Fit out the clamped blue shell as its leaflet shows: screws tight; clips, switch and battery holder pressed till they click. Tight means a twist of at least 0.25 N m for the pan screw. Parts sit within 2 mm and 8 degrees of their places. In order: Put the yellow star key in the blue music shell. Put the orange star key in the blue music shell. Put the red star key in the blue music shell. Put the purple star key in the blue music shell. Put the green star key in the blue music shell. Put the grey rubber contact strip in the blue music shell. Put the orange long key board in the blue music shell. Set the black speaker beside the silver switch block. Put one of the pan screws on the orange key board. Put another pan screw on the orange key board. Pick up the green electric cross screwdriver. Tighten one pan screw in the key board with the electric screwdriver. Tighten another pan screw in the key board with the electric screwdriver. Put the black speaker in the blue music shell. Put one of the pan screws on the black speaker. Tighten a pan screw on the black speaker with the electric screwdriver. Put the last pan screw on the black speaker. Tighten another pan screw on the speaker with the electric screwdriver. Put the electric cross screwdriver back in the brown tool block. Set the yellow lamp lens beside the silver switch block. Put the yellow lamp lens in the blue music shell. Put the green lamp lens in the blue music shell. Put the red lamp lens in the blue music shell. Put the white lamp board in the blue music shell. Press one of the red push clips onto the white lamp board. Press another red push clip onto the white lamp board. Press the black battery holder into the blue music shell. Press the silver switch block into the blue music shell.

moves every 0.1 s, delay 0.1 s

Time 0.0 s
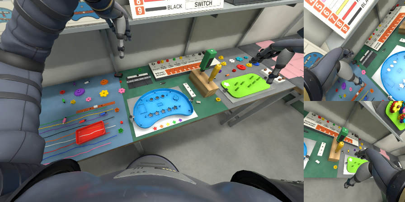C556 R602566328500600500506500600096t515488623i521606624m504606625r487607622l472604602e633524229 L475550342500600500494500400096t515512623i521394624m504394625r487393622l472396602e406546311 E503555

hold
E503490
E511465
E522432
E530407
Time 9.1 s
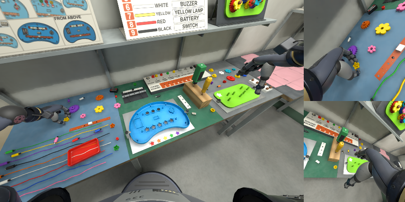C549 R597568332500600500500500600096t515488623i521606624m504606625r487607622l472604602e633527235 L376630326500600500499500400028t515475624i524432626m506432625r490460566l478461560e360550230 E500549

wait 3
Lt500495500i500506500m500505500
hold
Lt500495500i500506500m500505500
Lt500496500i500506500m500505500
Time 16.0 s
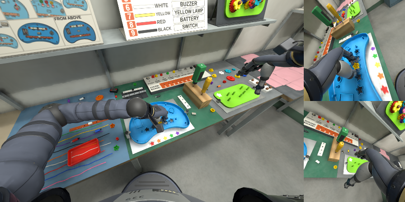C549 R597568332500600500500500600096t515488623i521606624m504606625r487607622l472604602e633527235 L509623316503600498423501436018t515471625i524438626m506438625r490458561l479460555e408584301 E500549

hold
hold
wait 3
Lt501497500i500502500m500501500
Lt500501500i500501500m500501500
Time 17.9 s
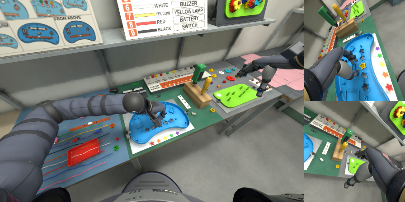C549 R594568327500600500486500599096t515488623i521606624m504606625r487607622l472604602e635536233 L505616320502600499426501433025t515473624i524433625m506433626r490459565l478460559e405579302 E500549

R489500481500483500500e504523494 L490498509500498501500r500501501l501501501
R489500480499483500500e501506489 L483497517500497501500
R488499479499483500500e499494485 L478495520501496501500
R487499479500483500500 L480496516501496501500
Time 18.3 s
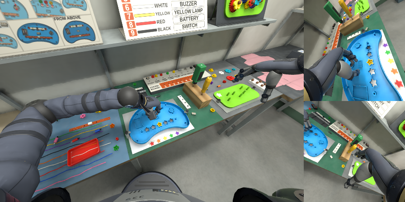C549 R589568318500600500461500592096t515488623i521606624m504606625r487607622l472604602e636540229 L498615326501600499428500430025t515473624i524433625m506433626r490460566l479461560e400577300 E500549

R488499480500484500500 L486498511501497501500
R490500481500484500500 L492499507
R490500482499484500500 L497499504
R490500484499485500500
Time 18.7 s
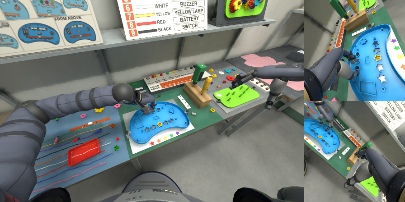C549 R585568311500600500443500582096t515488623i521606624m504606625r487607622l472604602e635538224 L494615330500600500430500428025t515473624i524433625m506433626r490460566l479461560e397576299 E500549

R492500486500488501500
R495500490500492501500
R497500493500494500500
R498500496 L500500500
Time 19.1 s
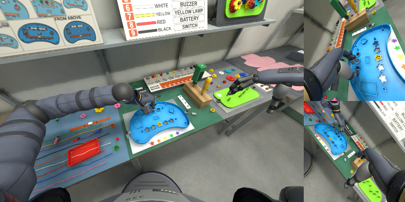C549 R582568306500600500429500571096t515488623i521606624m504606625r487607622l472604602e635537221 L494614330500600500430500428025t515473624i524433625m506433626r490460566l479461560e397576299 E500549

R499500498499498500500
hold
R500500500500500500500 L499500500500499500500
hold
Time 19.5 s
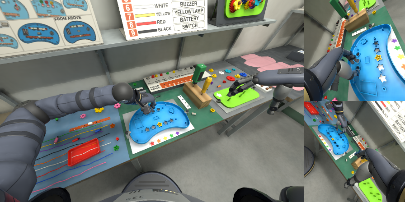C549 R581568305500600500428500570096t515488623i521606624m504606625r487607622l472604602e635538221 L494615330500600500431500428025t515473624i524433625m506433626r490460566l479461560e397576298 E500549

hold
B500500502
B500500506
B500500513
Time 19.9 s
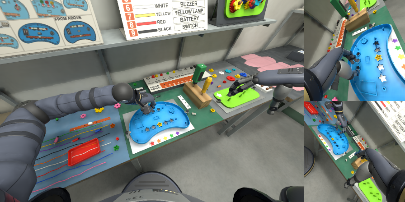C549 R581568305500600500428500570096t515488623i521606624m504606625r487607622l472604602e635537221 L494615330500600500431500428025t515473624i524433625m506433626r490460566l479461560e397576299 E500549

L500500500 B500500521
B500500528
L499500500 B500500535
R499500501 B500500541
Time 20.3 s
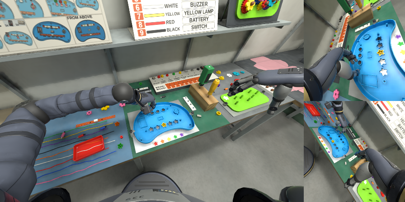C549 R581568305500600500428500570096t515488623i521606624m504606625r487607622l472604602e635537221 L494615330500600500431500428025t515473624i524433625m506433626r490460566l479461560e397576298 E500549

B500500547
B500500552
R499499500 L499500500 B500500558
B500500563
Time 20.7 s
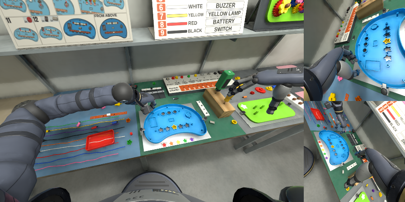C549 R581568305500600500428500570096t515488623i521606624m504606625r487607622l472604602e635538219 L494615330500600500431500428025t515473624i524433625m506433626r490460566l479461560e399576301 E500549

R499500500 B500500568
B500500572
B500500576
B500500578
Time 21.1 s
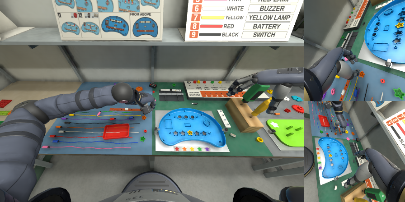C549 R581568305500600500428500570096t515488623i521606624m504606625r487607622l472604602e635538222 L494615330500600500431500428025t515473624i524433625m506433626r490460566l479461560e397576298 E500549

B500500581
B500500583
B500500585
L499500500 B500500586
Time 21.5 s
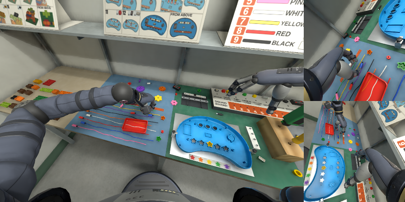C549 R581568305500600500428500570096t515488623i521606624m504606625r487607622l472604602e635538222 L494615330500600500431500428025t515473624i524433625m506433626r490460566l479461560e397576298 E500549

B500500586
B500500586
B500500585
B500500583
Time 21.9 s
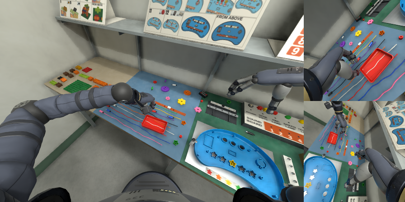C549 R581568305500600500428500570096t515488623i521606624m504606625r487607622l472604602e635538222 L493615330500600500431500428025t515473624i524433625m506433626r490460566l479461560e397576298 E500549

B500500581
B500500579
B500500575
B500500571
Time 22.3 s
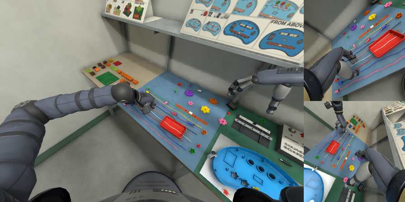C549 R581568305500600500428500570096t515488623i521606624m504606625r487607622l472604602e635538222 L493615330500600500431500428025t515473624i524433625m506433626r490460566l479461560e397576298 E500549

B500500567
B500500563
B500500557
L501500499 B500500551
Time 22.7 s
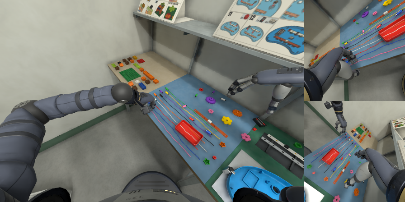C549 R581568305500600500428500570096t515488623i521606624m504606625r487607622l472604602e635538222 L493615330500600500431500428025t515473624i524433625m506433626r490460566l479461560e397576298 E500549

B500500545
B500500540
R501500499 B500500533
B500500526
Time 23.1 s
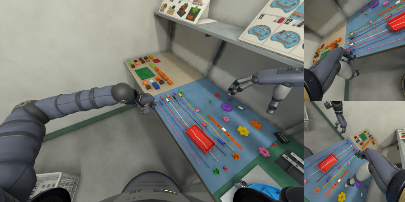C549 R581568305500600500428500570096t515488623i521606624m504606625r487607622l472604602e635538220 L494615330500600500431500428025t515473624i524433625m506433626r490460566l479461560e398576300 E500549

L501499500 B500500519
B500500512
B499500505
B495500501
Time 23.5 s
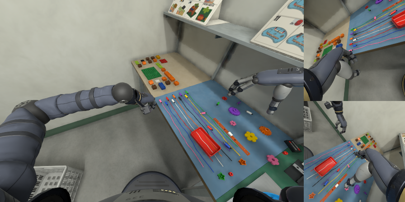C549 R581568305500600500428500570096t515488623i521606624m504606625r487607622l472604602e635538221 L494615330500600500431500428025t515473624i524433625m506433626r490460566l479461560e397576298 E500549

B485500500
R500499498 B473500500
B461500500
B452500500
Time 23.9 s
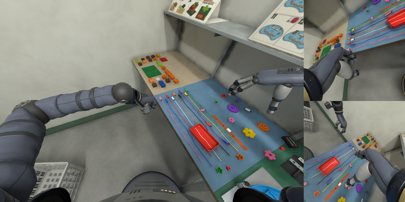C549 R581568305500600499428500570096t515488623i521606624m504606625r487607622l472604602e635538221 L494615329500600500431500428025t515473624i524433625m506433626r490460566l479461560e397576298 E500549

B444500500
B438500500
B435500500
R500499498 B434500500
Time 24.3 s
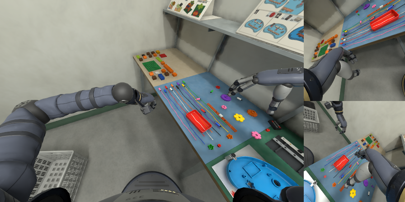C549 R581568305500600500428500570096t515488623i521606624m504606625r487607622l472604602e635538221 L494615330500600500431500428025t515473624i524433625m506433626r490460566l479461560e397576298 E500549

B435500500
B438500500
B445500500
B453500500
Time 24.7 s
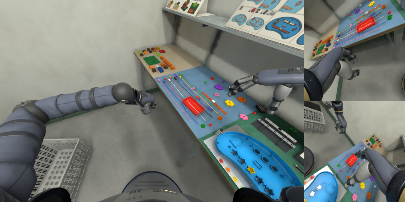C549 R581568305500600500428500570096t515488623i521606624m504606625r487607622l472604602e635538222 L494614330500600500431500428025t515473624i524433625m506433626r490460566l479461560e397576299 E500549

B462500501
B472500501
B484500500
B495500498
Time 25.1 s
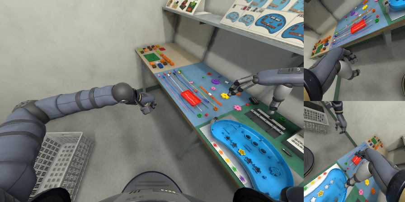C549 R581568305500600500428500570096t515488623i521606624m504606625r487607622l472604602e635538222 L494614330500600501431501428025t515473624i524433625m506433626r490460566l479461560e397576299 E500549

B500500492
B501500482
B501500472
R501499497 L502499498 B500500462
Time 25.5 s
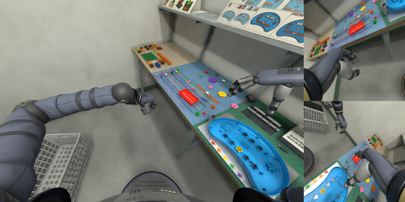C549 R581568305500600500428500570096t515488623i521606624m504606625r487607622l472604602e635537222 L494615330500600500431500428025t515473624i524433625m506433626r490460566l479461560e397576297 E500549

B500500454
R501500500 B500500446
L500500500500501500500 B500500439
B500500432
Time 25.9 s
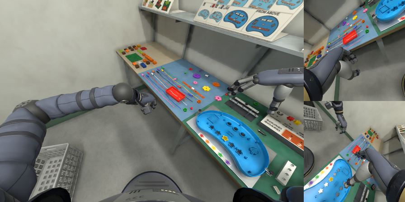C549 R582568305500600500428500570096t515488623i521606624m504606625r487607622l472604602e635537221 L494615330500600500430500428025t515473624i524433625m506433626r490460566l479461560e398576298 E500549

R501500498 B500500427
L501499500 B500500423
B500500421
L500500500 B500500419
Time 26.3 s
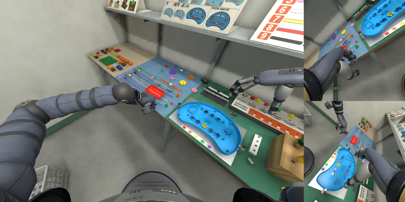C549 R582568305500600500428500570096t515488623i521606624m504606625r487607622l472604602e635537220 L494614330500600500430500428025t515473624i524433625m506433626r490460566l479461560e398576299 E500549

B500500418
B500500418
B500500421
B500500424
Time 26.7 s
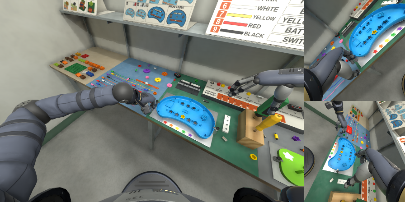C549 R582568305500600500428500570096t515488623i521606624m504606625r487607622l472604602e635537220 L494615330500600500430500428025t515473624i524433625m506433626r490460566l479461560e398576299 E500549

B500500428
B500500433
B500500440
B500500448
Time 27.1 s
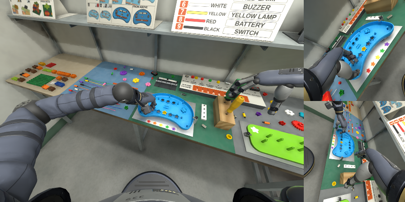C549 R582568305500600500428500570096t515488623i521606624m504606625r487607622l472604602e634537224 L494615330500600500430500428025t515473624i524433625m506433626r490460566l479461560e396576296 E500549

B500500456
R499500501 L499500500 B500500465
B500500474
L499500500 B500500484
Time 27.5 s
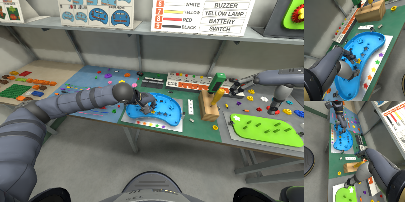C549 R582568305500600500428500570096t515488623i521606624m504606625r487607622l472604602e635537222 L494615330500600500430500428025t515473624i524433625m506433626r490460566l479461560e397576298 E500549

R498499501 L498500500500499500500 B500500493
hold
hold
hold
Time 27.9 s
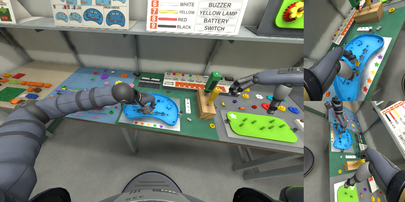C549 R581568305500600500428500570096t515488623i521606624m504606625r487607622l472604602e635538221 L494615330500600500431500428025t515473624i524433625m506433626r490460566l479461560e398576298 E500549

hold
L497499506
L494499514
L489498523
L484496530
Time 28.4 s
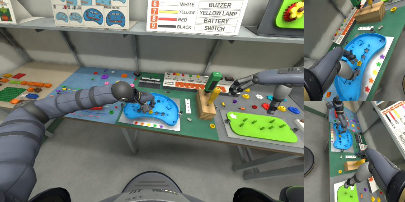C549 R581568305500600500428500570096t515488623i521606624m504606625r487607622l472604602e635538222 L492614334500600500431500428025t515473624i524433625m506433626r490460566l479461560e396575298 E500549

L479496535500498500500
L475497537500496500500
L471499536500492500500
L469499535501488500500
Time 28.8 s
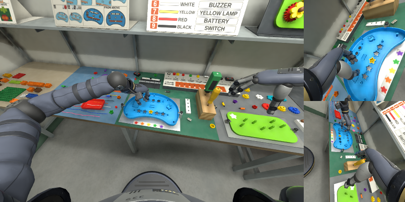C549 R581568305500600500428500570096t515488623i521606624m504606625r487607622l472604602e635538221 L484613347500600500433500426025t515473624i524433625m506433626r490460566l479461560e394573297 E500549

L466500533501486500500
L463502529500485500500e491495494
L460505524500485500500
L458507518501486500500
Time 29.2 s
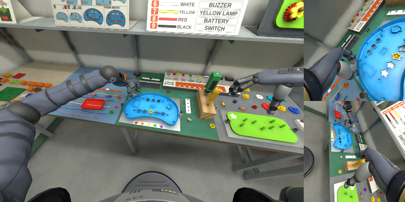C549 R581568305500600500428500570096t515488623i521606624m504606625r487607622l472604602e635538221 L470613361500600500449500414025t515473624i524433625m506433626r490460566l479461560e391572295 E500549

L456511513500490500500
L456513510500493500500
L461515509
L468516507
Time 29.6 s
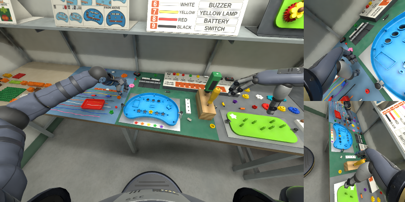C549 R581568305500600500428500570096t515488623i521606624m504606625r487607622l472604602e635538221 L449619368501600500464500407025t515473624i524433625m506433626r490460566l479461560e383573287 E500549

L479517505
L488515503
L495512501
L498507501
